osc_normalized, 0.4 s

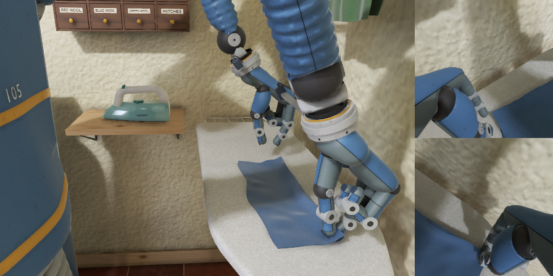R 735 -73 916, -21 -1 -98, 98 4 -21, 0, tips 26 74 196, 29 98 199, 11 72 101, -18 69 90. L 710 317 961, -6 0 -100, -100 -4 6, 6, tips 26 -52 198, 29 -98 200, 11 -70 119, -18 -65 107. Camera 449 -598 1299, 7 94 -34, 100 -7 1

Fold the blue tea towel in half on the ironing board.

[-0.002, -0.001, 0.002, 0.000, 0.000, 0.000, 0.99, 0.000, 0.000, 0.000, 0.000, 0.000, 0.000, 0.000, 0.000, 0.000, 0.000, 0.000, 0.000, -0.268, -0.095, -0.103, -0.003, -0.065, -0.005, 1.00, 0.001, -0.041, 0.000, 0.005, 0.051, 0.001, 0.000, 0.000, 0.000, 0.000, 0.000, 0.000]
